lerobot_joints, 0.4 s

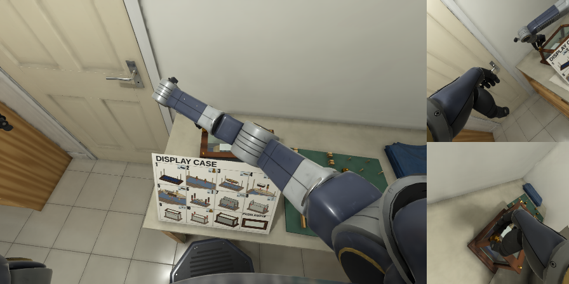R joints -18 62 -47 34 9 -107 122, 576 -45 983, 0 0 -100, 11 -99 0, 25, tips 15 26 124, 23 66 125, 6 67 125, -10 40 66, -22 39 59. L joints 95 67 -45 102 99 -94 -28, 377 412 1259, 18 -11 -98, -85 49 -21, 66, tips 15 -6 125, 21 -87 125, 4 -87 125, -12 -88 122, -27 -89 109. Torso joints 729. Base. Head -9 56. Camera 103 -8 1577, 54 -8 -83, -15 -99 0
{"right_j1.pos": -17.7, "right_j2.pos": 61.7, "right_j3.pos": -47.3, "right_j4.pos": 33.6, "right_j5.pos": 9.2, "right_j6.pos": -106.9, "right_j7.pos": 121.5, "right_grip.pos": 26, "right_thumb_x.pos": 15.0, "right_thumb_y.pos": 26.4, "right_thumb_z.pos": 124.0, "right_index_x.pos": 23.5, "right_index_y.pos": 66.3, "right_index_z.pos": 125.3, "right_middle_x.pos": 6.1, "right_middle_y.pos": 67.2, "right_middle_z.pos": 125.2, "right_ring_x.pos": -9.7, "right_ring_y.pos": 40.1, "right_ring_z.pos": 65.9, "right_little_x.pos": -21.7, "right_little_y.pos": 38.8, "right_little_z.pos": 59.4, "left_j1.pos": 94.6, "left_j2.pos": 67.1, "left_j3.pos": -45.0, "left_j4.pos": 101.8, "left_j5.pos": 99.2, "left_j6.pos": -94.2, "left_j7.pos": -27.5, "left_grip.pos": 69, "left_thumb_x.pos": 15.2, "left_thumb_y.pos": -6.4, "left_thumb_z.pos": 124.8, "left_index_x.pos": 21.5, "left_index_y.pos": -87.2, "left_index_z.pos": 125.4, "left_middle_x.pos": 4.1, "left_middle_y.pos": -87.4, "left_middle_z.pos": 125.4, "left_ring_x.pos": -12.4, "left_ring_y.pos": -87.7, "left_ring_z.pos": 121.6, "left_little_x.pos": -27.1, "left_little_y.pos": -88.7, "left_little_z.pos": 109.3, "t1.pos": 728.9, "forward.pos": 0.0, "left.pos": 0.0, "turn_left.pos": 0.0, "pan.pos": -8.5, "tilt.pos": 56.5}

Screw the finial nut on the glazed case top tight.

{"right_j1.pos": -1.7, "right_j2.pos": 51.2, "right_j3.pos": -60.1, "right_j4.pos": 64.1, "right_j5.pos": 5.5, "right_j6.pos": -98.2, "right_j7.pos": 93.8, "right_grip.pos": 17, "right_thumb_x.pos": 15.0, "right_thumb_y.pos": 30.4, "right_thumb_z.pos": 124.0, "right_index_x.pos": 23.5, "right_index_y.pos": 61.3, "right_index_z.pos": 125.3, "right_middle_x.pos": 6.0, "right_middle_y.pos": 62.2, "right_middle_z.pos": 125.2, "right_ring_x.pos": -9.7, "right_ring_y.pos": 40.6, "right_ring_z.pos": 65.5, "right_little_x.pos": -21.5, "right_little_y.pos": 38.8, "right_little_z.pos": 59.3, "left_j1.pos": 94.5, "left_j2.pos": 67.2, "left_j3.pos": -45.0, "left_j4.pos": 101.7, "left_j5.pos": 99.2, "left_j6.pos": -94.2, "left_j7.pos": -27.5, "left_grip.pos": 69, "left_thumb_x.pos": 15.2, "left_thumb_y.pos": -6.4, "left_thumb_z.pos": 124.8, "left_index_x.pos": 21.5, "left_index_y.pos": -87.0, "left_index_z.pos": 125.4, "left_middle_x.pos": 4.1, "left_middle_y.pos": -87.7, "left_middle_z.pos": 125.3, "left_ring_x.pos": -12.1, "left_ring_y.pos": -88.1, "left_ring_z.pos": 121.6, "left_little_x.pos": -27.5, "left_little_y.pos": -89.7, "left_little_z.pos": 109.0, "t1.pos": 728.1, "forward.pos": 0.0, "left.pos": 0.0, "turn_left.pos": 0.0, "pan.pos": -8.5, "tilt.pos": 56.5}
